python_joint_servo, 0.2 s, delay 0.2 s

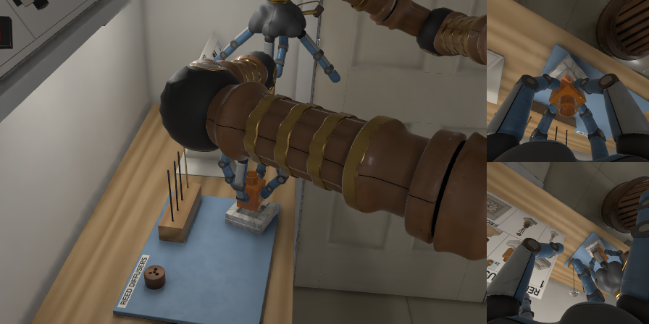R joints 76 72 -68 109 79 -115 -64, 581 -523 294, 0 0 -100, 0 100 0, 31, tips 0 -25 178, 146 0 158, 0 26 178, -146 0 158. L joints -15 87 -106 72 -88 74 -96, 563 -316 102, 0 0 -100, -100 7 0, 46, tips 0 32 178, 32 -1 178, 0 -34 179, -33 -1 178. Torso joints 404. Camera 269 619 787, 27 -80 -53, -94 -33 2
right.servo_j([1.328, 1.262, -1.191, 1.895, 1.372, -2.016, -1.110])
right.gripper.move(0.031)
right.move_thumb(0.000, -0.025, 0.178)
right.move_index(0.146, 0.000, 0.158)
right.move_middle(0.000, 0.026, 0.178)
right.move_ring(-0.146, 0.000, 0.158)
left.servo_j([-0.270, 1.524, -1.845, 1.260, -1.540, 1.292, -1.683])
left.gripper.move(0.046)
left.move_thumb(0.000, 0.032, 0.178)
left.move_index(0.032, -0.001, 0.178)
left.move_middle(0.000, -0.034, 0.179)
left.move_ring(-0.033, -0.001, 0.178)
torso.move(0.404)

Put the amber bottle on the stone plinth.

right.gripper.move(0.000)
right.move_thumb(0.000, -0.007, 0.168)
right.move_index(0.137, 0.000, 0.165)
right.move_middle(0.000, -0.001, 0.163)
right.move_ring(-0.137, 0.000, 0.165)
left.servo_j([-0.276, 1.519, -1.845, 1.250, -1.538, 1.293, -1.733])
left.gripper.move(0.031)
left.move_thumb(0.000, 0.017, 0.172)
left.move_index(0.012, -0.002, 0.169)
left.move_middle(0.000, -0.013, 0.169)
left.move_ring(-0.011, -0.002, 0.168)
